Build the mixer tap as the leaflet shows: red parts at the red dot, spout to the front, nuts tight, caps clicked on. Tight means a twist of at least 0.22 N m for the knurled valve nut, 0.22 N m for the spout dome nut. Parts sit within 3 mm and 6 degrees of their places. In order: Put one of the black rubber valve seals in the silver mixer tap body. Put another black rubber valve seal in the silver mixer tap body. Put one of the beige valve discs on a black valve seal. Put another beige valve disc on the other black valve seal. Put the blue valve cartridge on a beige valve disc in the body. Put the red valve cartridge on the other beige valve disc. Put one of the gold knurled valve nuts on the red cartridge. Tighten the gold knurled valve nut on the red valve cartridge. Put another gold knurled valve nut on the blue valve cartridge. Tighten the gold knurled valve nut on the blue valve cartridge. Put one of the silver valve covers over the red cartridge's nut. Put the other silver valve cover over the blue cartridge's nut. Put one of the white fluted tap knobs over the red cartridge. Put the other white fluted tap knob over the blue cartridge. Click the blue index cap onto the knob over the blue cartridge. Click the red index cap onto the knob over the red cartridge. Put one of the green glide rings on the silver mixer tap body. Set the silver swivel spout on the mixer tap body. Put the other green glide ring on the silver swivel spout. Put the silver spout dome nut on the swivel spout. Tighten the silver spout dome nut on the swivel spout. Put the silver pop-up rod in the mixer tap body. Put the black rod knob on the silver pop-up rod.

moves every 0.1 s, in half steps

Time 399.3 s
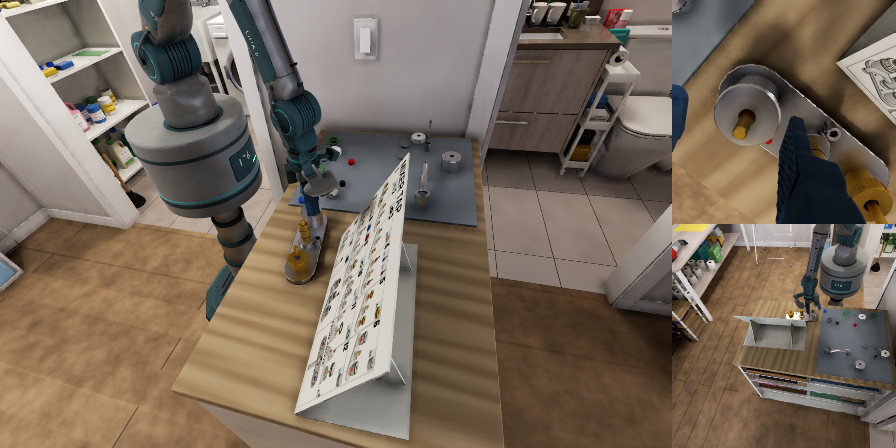C544 R473634398500600500524500403067e438487427

R519432530502498500500
R534452552
R549478568500498500500
R557496575
R557498575
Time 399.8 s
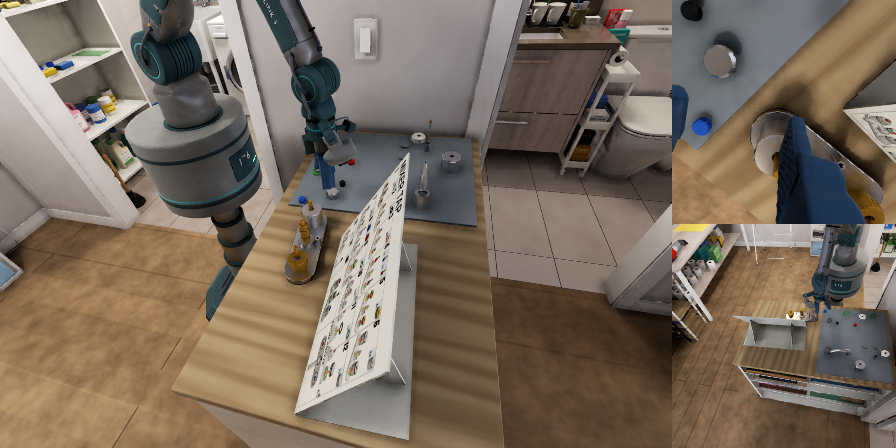C544 R484627413500600500526500403067e439482439

R555498575
R557498573
R565500567502498499500
R574502557
R582502543
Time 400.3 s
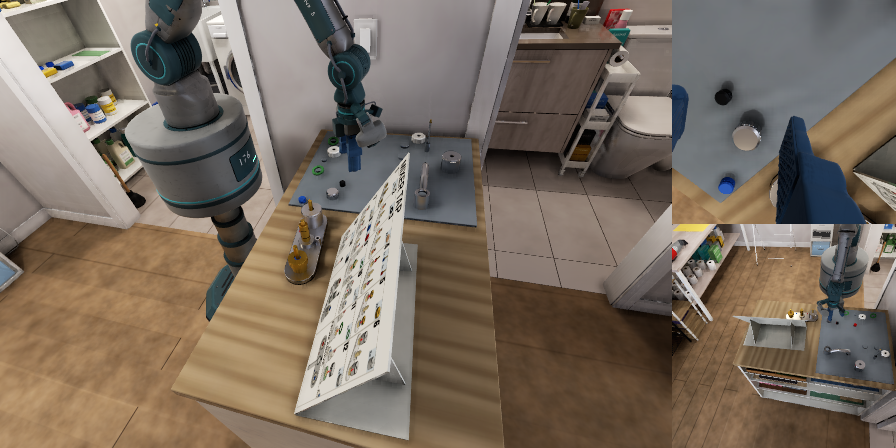C544 R500627429500600500526500404067e448485449

R587502532500498500500
R588500526
R590500527
R590502525
R591502525
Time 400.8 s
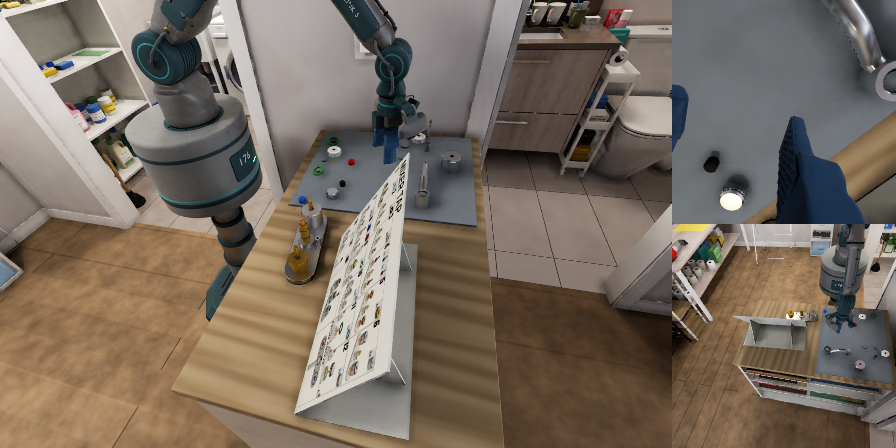C544 R526628437499600500527500404067e460495454

R589502525501498498500
R588502527
R587502525
R587502523
R587502523
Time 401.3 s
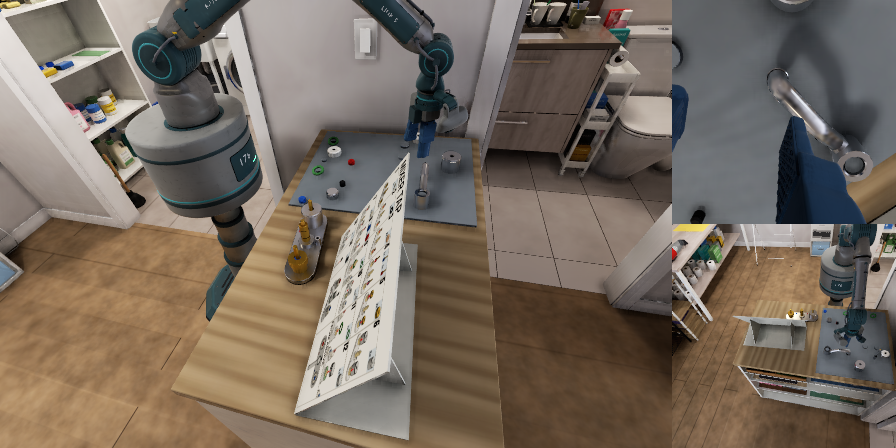C544 R550629443499600500528501404067e471510457

R589502524501498498500
R586502525
R583502522
R575502520
R562506516499498498500
